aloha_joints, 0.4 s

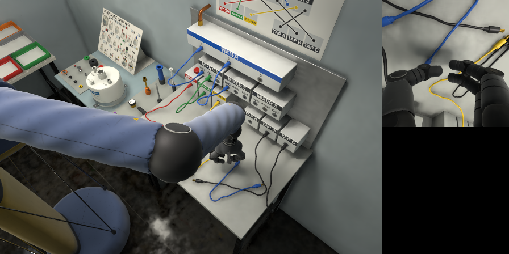R joints 86 58 -124 86 -49 3 -15, 729 -552 872, 4 8 -100, -69 73 3, 10, tips 0 -17 157, 15 16 159, -15 16 159. Torso joints 924. Base. Camera 255 -969 1961, 35 49 -80, 76 -64 -6
[1.508, 1.019, -2.157, 1.498, -0.858, 0.059, -0.261, 0.07, 0.000, -0.017, 0.157, 0.015, 0.016, 0.159, -0.015, 0.016, 0.159, 0.924, 0.000, 0.000, 0.000]

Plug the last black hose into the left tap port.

[1.526, 1.019, -2.175, 1.525, -0.888, 0.098, -0.533, 0.09, 0.000, -0.019, 0.158, 0.015, 0.018, 0.160, -0.015, 0.018, 0.160, 0.923, 0.000, 0.000, 0.000]
